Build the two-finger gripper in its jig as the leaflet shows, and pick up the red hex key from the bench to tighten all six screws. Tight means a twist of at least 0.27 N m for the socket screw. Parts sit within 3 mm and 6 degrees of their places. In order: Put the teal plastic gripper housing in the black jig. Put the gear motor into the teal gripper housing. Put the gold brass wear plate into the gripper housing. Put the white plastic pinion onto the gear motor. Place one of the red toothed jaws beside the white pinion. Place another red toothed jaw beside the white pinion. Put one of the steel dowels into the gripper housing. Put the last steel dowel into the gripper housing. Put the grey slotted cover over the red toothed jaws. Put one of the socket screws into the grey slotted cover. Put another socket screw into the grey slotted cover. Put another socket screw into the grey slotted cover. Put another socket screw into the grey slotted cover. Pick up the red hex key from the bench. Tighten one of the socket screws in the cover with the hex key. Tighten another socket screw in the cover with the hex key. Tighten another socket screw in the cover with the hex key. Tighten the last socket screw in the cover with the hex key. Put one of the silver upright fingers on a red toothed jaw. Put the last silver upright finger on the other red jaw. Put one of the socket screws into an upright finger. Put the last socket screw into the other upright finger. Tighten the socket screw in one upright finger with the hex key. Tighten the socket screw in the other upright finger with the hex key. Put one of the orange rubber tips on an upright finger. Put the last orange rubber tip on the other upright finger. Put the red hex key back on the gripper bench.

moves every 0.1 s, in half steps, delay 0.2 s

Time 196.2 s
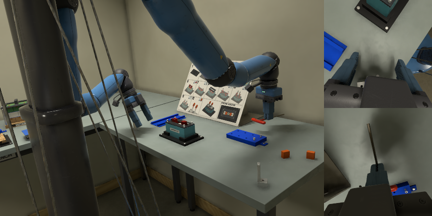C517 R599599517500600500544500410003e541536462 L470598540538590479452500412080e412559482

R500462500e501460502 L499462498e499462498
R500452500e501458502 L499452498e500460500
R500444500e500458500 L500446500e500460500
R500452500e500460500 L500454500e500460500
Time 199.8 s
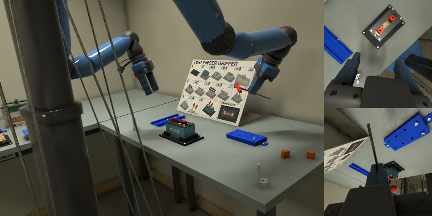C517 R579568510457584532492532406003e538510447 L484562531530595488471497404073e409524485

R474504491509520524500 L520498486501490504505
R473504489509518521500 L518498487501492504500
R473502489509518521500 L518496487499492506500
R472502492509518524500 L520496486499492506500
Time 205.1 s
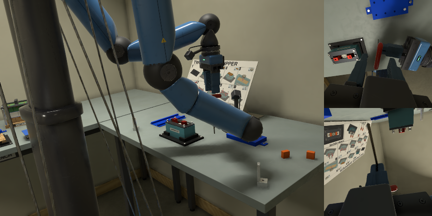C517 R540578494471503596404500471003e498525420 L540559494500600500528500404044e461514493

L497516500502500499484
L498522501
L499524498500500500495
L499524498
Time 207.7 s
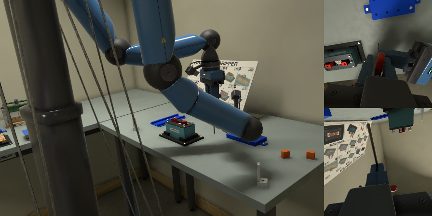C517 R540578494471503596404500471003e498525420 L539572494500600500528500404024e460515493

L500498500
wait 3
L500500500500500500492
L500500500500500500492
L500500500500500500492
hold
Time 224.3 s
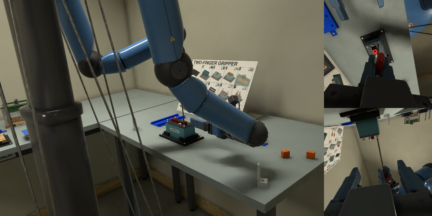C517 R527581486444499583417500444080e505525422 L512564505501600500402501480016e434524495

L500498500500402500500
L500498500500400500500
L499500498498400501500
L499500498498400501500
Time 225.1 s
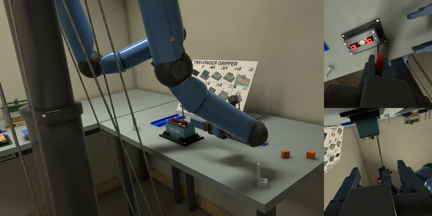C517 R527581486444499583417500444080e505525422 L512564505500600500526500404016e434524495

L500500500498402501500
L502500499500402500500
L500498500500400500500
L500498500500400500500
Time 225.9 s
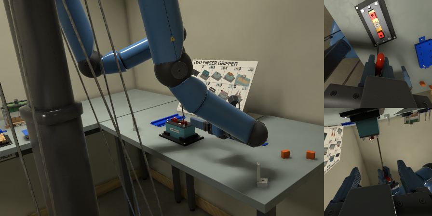C517 R527581486444499583417500444080e505525422 L512564504500600500599500513016e434524495

L499500498500412500500
L500500500500426500500
L500500500500444500500
L498500501500462500500
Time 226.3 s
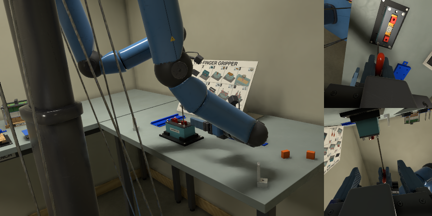C517 R527581486444499583417500444080e505525422 L512564504500600500567500574016e434524495

L498500501500480500500
hold
hold
L500500500
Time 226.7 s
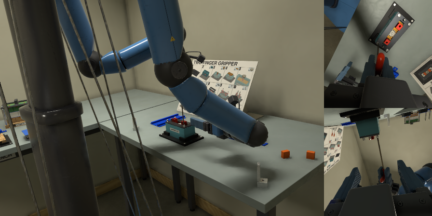C517 R527581486444499583417500444080e505525422 L512564504500600500547500588016e434524495

L502502499
L502504499
L500504500
L500506500
L500508500
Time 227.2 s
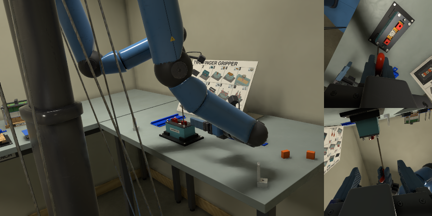C517 R527581486444499583417500444080e505525422 L512565504500600500547500588016e434523495

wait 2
L500506500
L499504498
L499500498
L499498498
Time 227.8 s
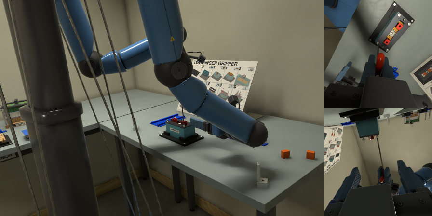C517 R527581486444499583417500444080e505525422 L512565504500600500547500588016e435523495

hold
L500498500
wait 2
L500500500
L500502500
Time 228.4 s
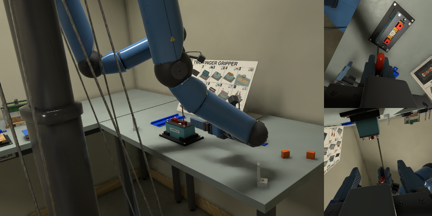C517 R527581486444499583417500444080e505525422 L512565504500600500547500588016e434524495

L500504500
L500504500
L500506500
hold
L500508500
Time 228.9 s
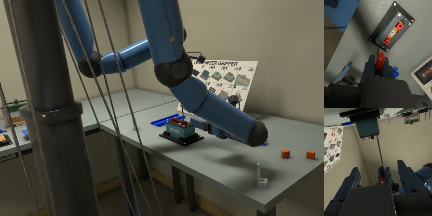C517 R527581486444499583417500444080e505525422 L512565504500600500547500588016e434524495

hold
hold
L498508501500510500500
L498508501500518500500
L500508500500522500500
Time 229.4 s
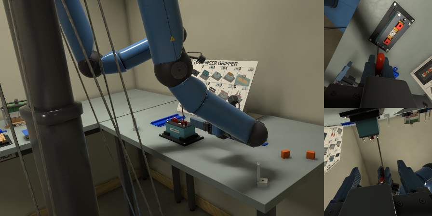C517 R527581486444499583417500444080e505525422 L512565504500600500547500588016e434523495

L500508500500522500500
L500508500500514500500
hold
hold
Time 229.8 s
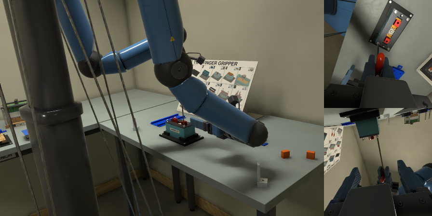C517 R527581486444499583417500444080e505525422 L512566504500600500560500580016e434524495

L500502500500514500500
L500502500500530500500
L498502501500546500500
L498502501499564498500
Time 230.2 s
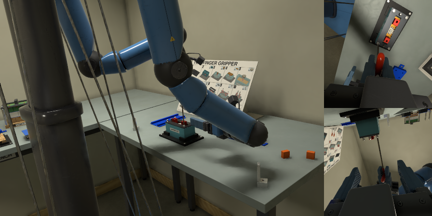C517 R527581486444499583417500444080e505525422 L512566504500600500565500576016e434524495

L498502501500580500500
L500502500500592500500
L500502500500596500500
L500502500500598500500
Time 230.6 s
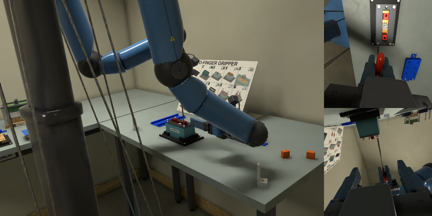C517 R527581486444499583417500444080e505525422 L512566504500600499595500530016e434524495

L500502500500598500500
L500502500500596500500
L500502500502596499500
L500502500502598499500
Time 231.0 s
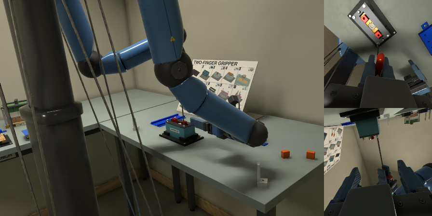C517 R527581486444499583417500444080e505525422 L512566504500600499594500466016e434524495

L500502500500598500500
L500502500500598500500
L500502500500598500500
L500502500500598500500
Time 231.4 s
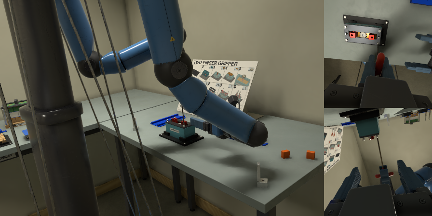C517 R527581486444499583417500444080e505525422 L512566504500600500538500407016e434524495

L500502500500596500500
L500502500502596499500
L500502500502598499500
L500502500500598500500
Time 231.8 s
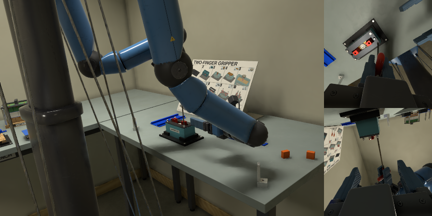C517 R527581486444499583417500444080e505525422 L512566505500600500474500403016e434524495

L500502500500598500500
L500502500500598500500
L500502500500598500500
L500502500500598500500
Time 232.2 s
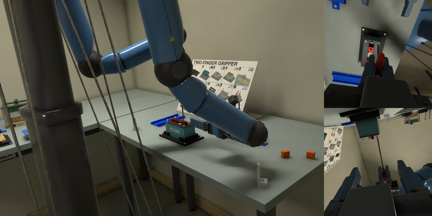C517 R527581486444499583417500444080e505525422 L512566504500600500411500454016e434524495

L500502500499596498500
L500502500499596498500
L500502500500598500500
L500502500500596500500
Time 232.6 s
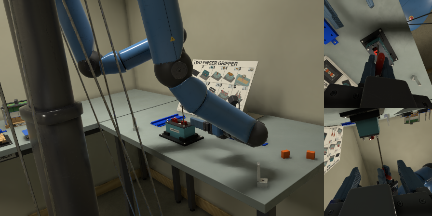C517 R527581486444499583417500444080e505525422 L512566504500600500404500526016e434524495

L500502500500586500500
L499502498500572500500
L499502498500556500500
L500500500499538498500
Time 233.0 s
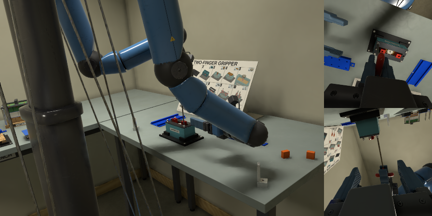C517 R527581486444499583417500444080e505525422 L512566504500600500436500577016e434524495

L500498500499520498500
L500496500
L499494498
L499492498500498500500
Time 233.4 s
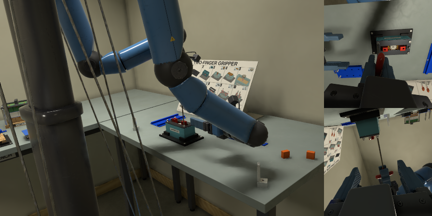C517 R527581486444499583417500444080e505525422 L512566504501600500462501593016e434524495

L499496498500486500500
L502498499500470500500
L500500500500452500500
L500500500500436500500
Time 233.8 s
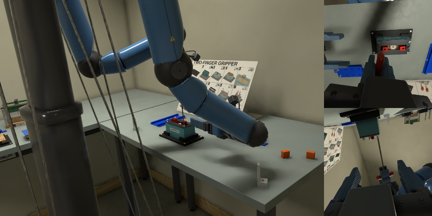C517 R527581486444499583417500444080e505525422 L512565504501600500458501591016e434524495

L500500500498420501500
L500498500498408501500
L500498500500402500500
L500500500500402500500
